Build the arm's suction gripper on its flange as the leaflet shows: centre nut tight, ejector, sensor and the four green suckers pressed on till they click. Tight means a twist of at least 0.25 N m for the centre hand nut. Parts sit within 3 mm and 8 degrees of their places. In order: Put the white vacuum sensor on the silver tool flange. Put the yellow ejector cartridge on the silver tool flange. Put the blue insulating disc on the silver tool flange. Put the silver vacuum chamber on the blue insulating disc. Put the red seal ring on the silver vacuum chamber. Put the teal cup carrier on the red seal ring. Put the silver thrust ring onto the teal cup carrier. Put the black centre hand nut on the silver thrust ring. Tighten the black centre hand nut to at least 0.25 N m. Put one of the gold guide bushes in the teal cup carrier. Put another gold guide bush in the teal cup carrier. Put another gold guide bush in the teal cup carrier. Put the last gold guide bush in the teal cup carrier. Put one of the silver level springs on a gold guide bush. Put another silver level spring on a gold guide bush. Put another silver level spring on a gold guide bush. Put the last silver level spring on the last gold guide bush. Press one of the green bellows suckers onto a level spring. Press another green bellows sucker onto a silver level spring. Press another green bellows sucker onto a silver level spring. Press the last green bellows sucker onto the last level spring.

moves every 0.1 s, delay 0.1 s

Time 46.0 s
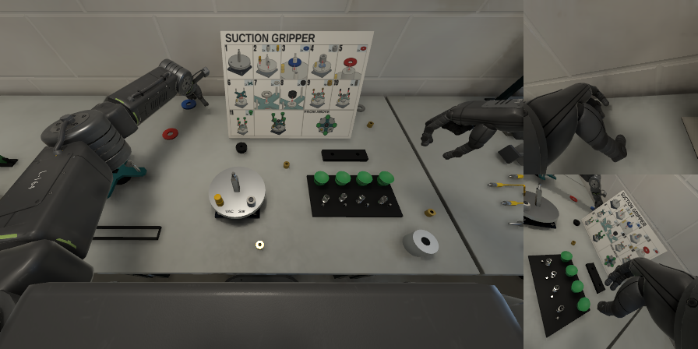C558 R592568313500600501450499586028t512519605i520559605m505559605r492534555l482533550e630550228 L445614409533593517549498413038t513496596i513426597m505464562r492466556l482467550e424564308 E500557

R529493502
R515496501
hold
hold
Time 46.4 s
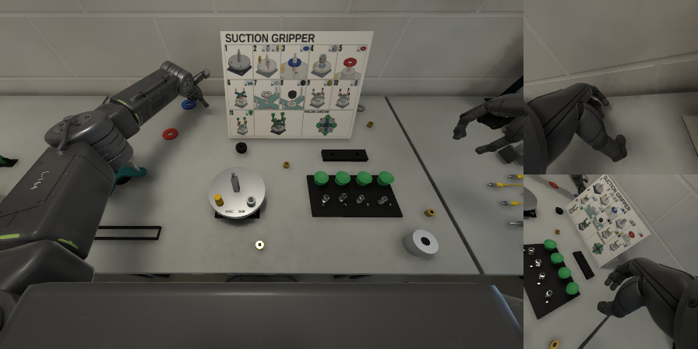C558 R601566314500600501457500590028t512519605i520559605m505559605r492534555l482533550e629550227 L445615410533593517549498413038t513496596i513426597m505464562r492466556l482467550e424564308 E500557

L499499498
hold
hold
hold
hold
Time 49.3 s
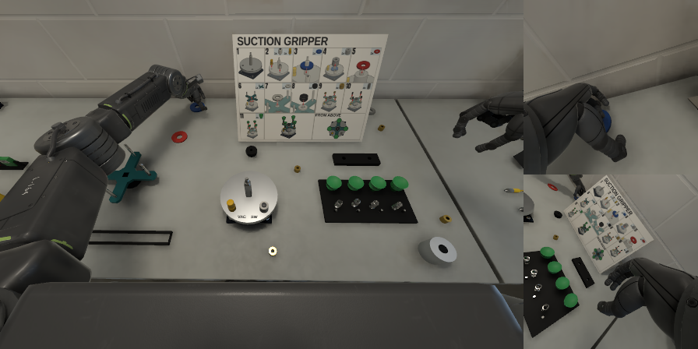C558 R601566315501600500457500591028t512519605i520559605m505559605r492534555l482533550e628550228 L446616406537593508526498403038t513496596i513426597m505464562r492466556l482467550e418566307 E500557

hold
hold
hold
hold
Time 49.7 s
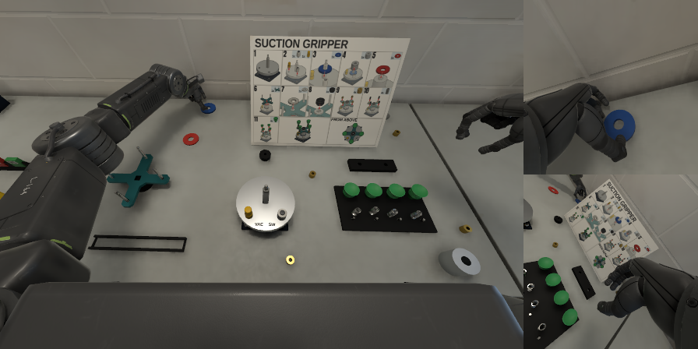C558 R602566314500600501458499591028t512519605i520559605m505559605r492534555l482533550e629550227 L447615406536593508525499403038t513496596i513426597m505464562r492466556l482467550e419566307 E500557

hold
hold
hold
hold
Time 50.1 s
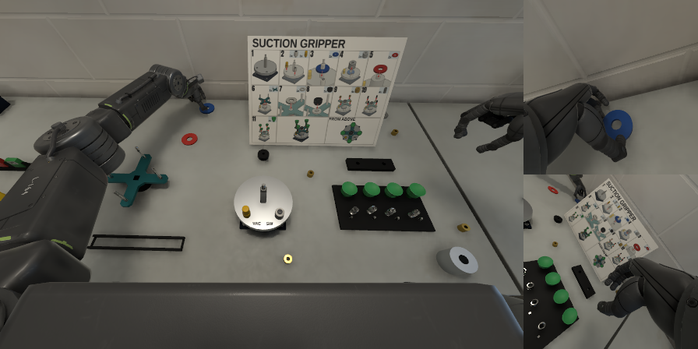C558 R601566314501600500458500591028t512519605i520559605m505559605r492534555l482533550e630550226 L447616406536593508526498403038t513496596i513426597m505464562r492466556l482467550e420566306 E500557

hold
hold
hold
hold
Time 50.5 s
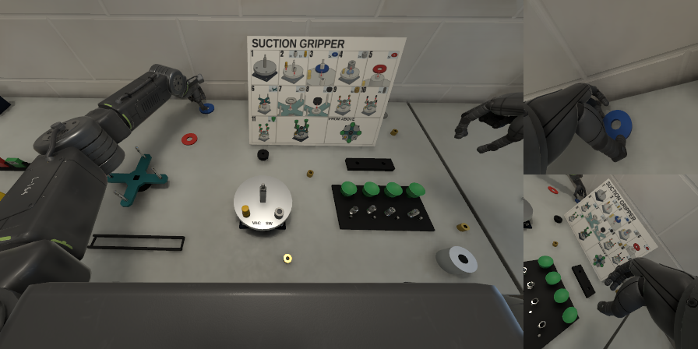C558 R601566314500600501458500591028t512519605i520559605m505559605r492534555l482533550e629550227 L447615406536593508526498403038t513496596i513426597m505464562r492466556l482467550e419566306 E500557

hold
hold
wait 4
L500507499
L500514499
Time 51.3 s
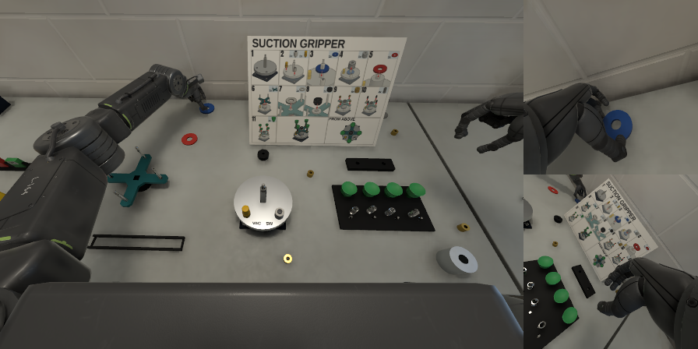C558 R601566314500600501458500591028t512519605i520559605m505559605r492534555l482533550e629550227 L447615406536593508526498403038t513496596i513426597m505464562r492466556l482467550e420566306 E500557

L500517499501501500500
L500515498
L500510498
L500506498500500500500
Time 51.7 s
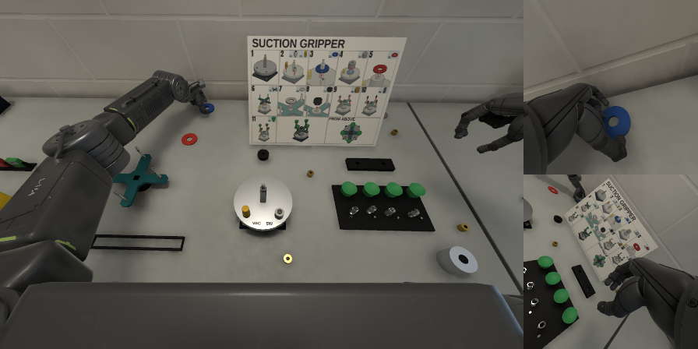C558 R601566314500600501458500591028t512519605i520559605m505559605r492534555l482533550e629550227 L447620406536593508525499403038t513496596i513426597m505464562r492466556l482467550e421568306 E500557

hold
hold
Li499500500
L499501499
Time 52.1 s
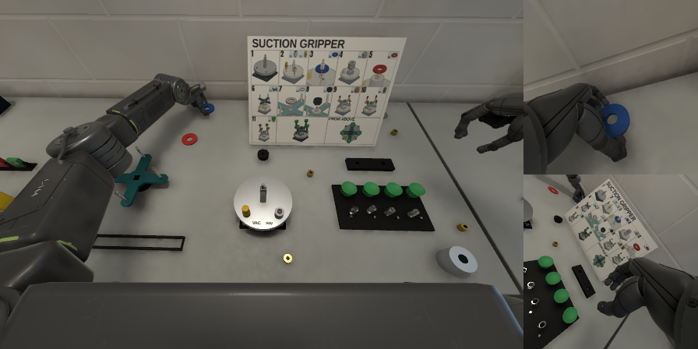C558 R601566314500600501458500591028t512519605i520559605m505559605r492534555l482533550e629550227 L447621406536593509525499403038t513496595i513426596m505464562r492466556l482467550e422569307 E500557

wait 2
Lt500495496i500505495
L499502499t500495495
L499503499t500495496i500505496
Lt499499502i500502502
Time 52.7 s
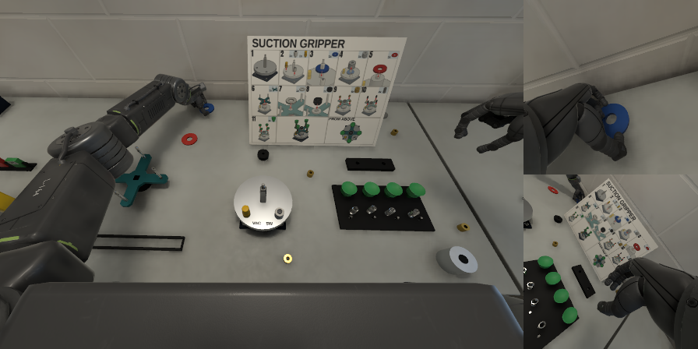C558 R601566314500600500458500591028t512519605i520559605m505559605r492534555l482533550e629550227 L447622406536593508525499403033t514492591i513429592m505464562r492466556l482467550e422569307 E500557

L499502498t499498503i501505502m500500498r500500498l500500498
L499501498m500500497
L499499498t500495499i501507498r500500497l500500498
L499496499m500500497l500500498
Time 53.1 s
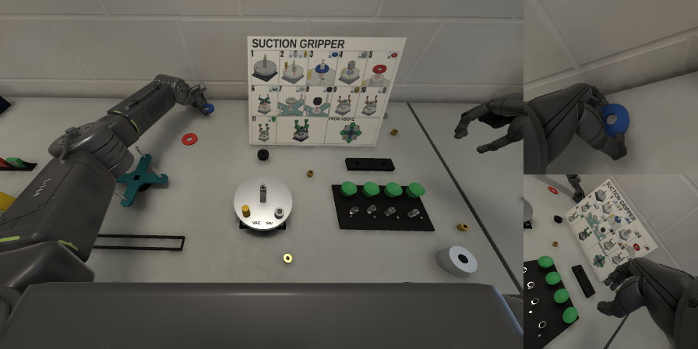C558 R601566314500600501458500591028t512519605i520559605m505559605r492534555l482533550e629550227 L447622406536593508525499403033t514492594i513429594m505464560r492466554l482467548e422569307 E500557

L499492499
L500488498t499495499i500504499m500500498r500500498l500499498
L503481493500503500500
L506476486500506500500t499493499i500505499m500500498r500500498l500499498
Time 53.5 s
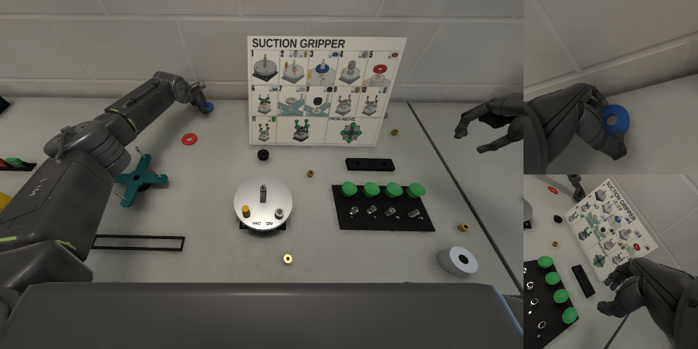C558 R601566314500600500458500591028t512519605i520559605m505559605r492534555l482533550e629550227 L447618405536593508524499403032t513492593i513431593m505464558r492466551l482466546e420567306 E500557

L513473472500512499500t500493499i500507499r500499498
L520472459500516499500
L525474448500521499500t501491499i501508498m500500498r500499498l500500498e459492479
L527476443500523500500
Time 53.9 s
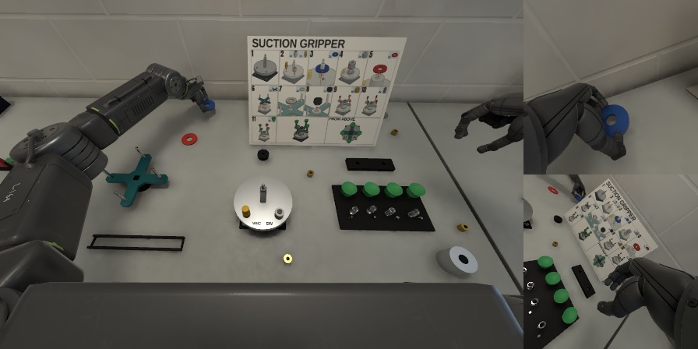C558 R601566314500600501458500591028t512519605i520559605m505559605r492534555l482533550e629550227 L453610395537593503509500400032t513491593i513431593m505463556r492465549l482466545e409565301 E500557

L528478442500524500500
L529480443499525499500m500499498r499499498l500499499
L528481444499525499500
L528481445499525499500
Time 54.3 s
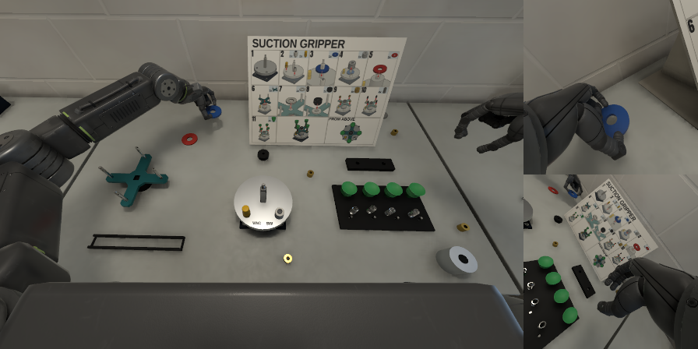C558 R601566314500600501458500591028t512519605i520559605m505559605r492534555l482533550e630550227 L462604377536593494483500401032t513491593i513431592m505463553r491464547l481465543e399564295 E500557

L527481446499525499500
L527482447499526499500
L526482448499526499500e492494494
L526482449499525500500e494493496
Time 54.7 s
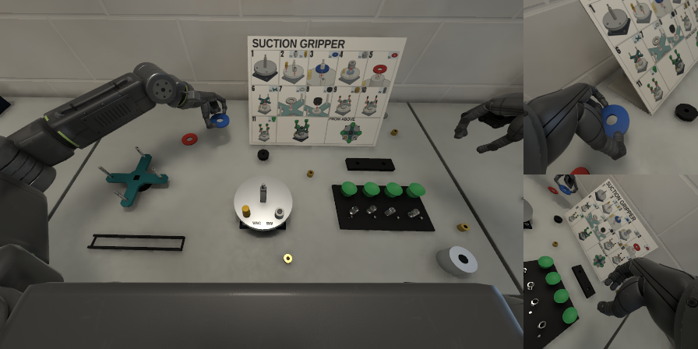C558 R601566314500600500458500591028t512519605i520559605m505559605r492534555l482533550e630550227 L471598360533593484457500410032t513491593i513431592m505462553r491464547l481465543e395562291 E500557

L527482449499525500500e496493498
L527482448499525500500
L527482448499525499500
L527481447499525499500
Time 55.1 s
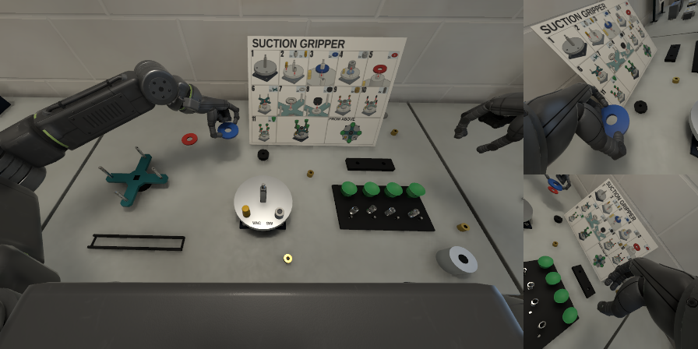C558 R601566314500600500458500591028t512519605i520559605m505559605r492534555l482533550e629550227 L480592344528593475435499424032t513491593i513431592m505462553r491464547l481465543e394560291 E500557

L528481446500525499500
L528481445500525499500
L529481443500525500500
L530482441499525500500
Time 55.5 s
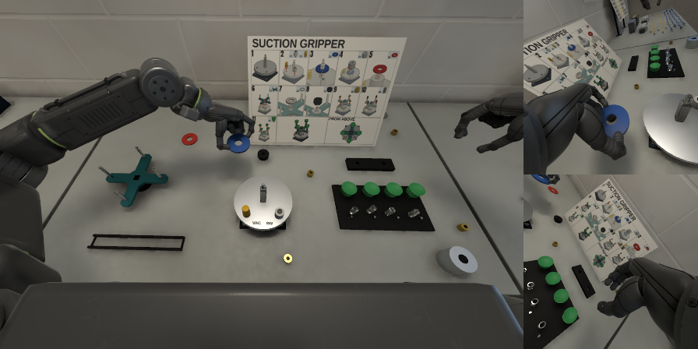C558 R601566314500600501458500591028t512519605i520559605m505559605r492534555l482533550e630550227 L489586326520593469417500445032t513491593i513431592m505462553r491464547l481465543e396560292 E500557

L531485440499525500500e515495515
L531490440499523499500
L526498448499519499500
L520504459500514499500
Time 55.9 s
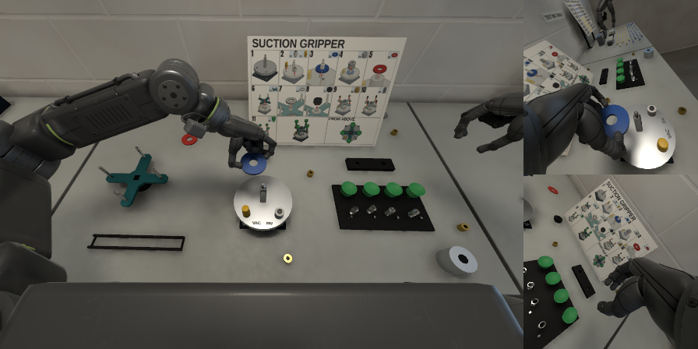C558 R601566315500600501458500591028t512519605i520559605m505559605r492534555l482533550e629550227 L498583308512593465406500467032t513491593i513431592m505462553r491464547l481465543e401559297 E500557

L512507474500509500500
L506507486
L502506494
hold
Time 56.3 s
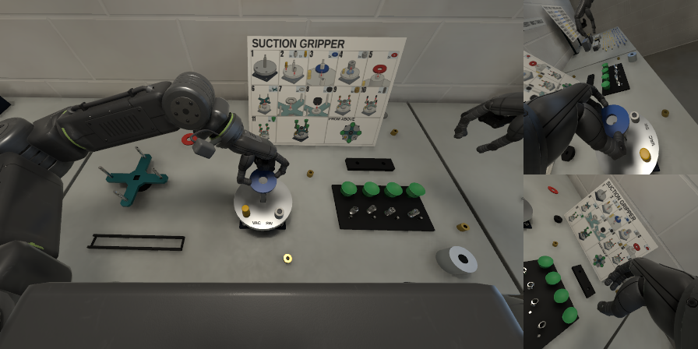C558 R601566315500600501458500591028t512519605i520559605m505559605r492534555l482533550e629550227 L502585302509593464403500475032t513491593i513431592m505462553r491464547l481465543e403560299 E500557

L499503499
L499501499
hold
hold
